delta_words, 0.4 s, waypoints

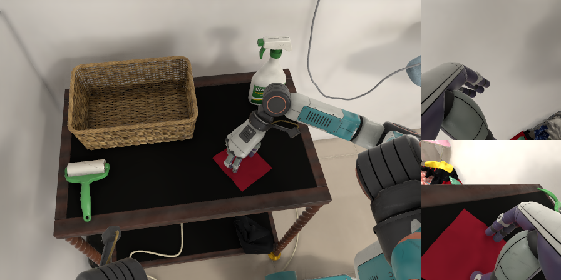R 116 918 461, 0 100 0, -77 0 -64, 56, tips 15 12 122, 24 83 123, 6 83 123, -8 31 79, -18 32 71. L -216 670 54, 0 100 0, 99 0 14, 93, tips 15 10 122, 21 -103 119, 4 -105 123, -13 -106 119, -28 -102 98. Camera 943, 2 87 50, 100 -3 0

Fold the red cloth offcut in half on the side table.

R right 1 down 10 tipaway 0 open 1t500500500i500500500m500500500r500500500l500500500 L near 1
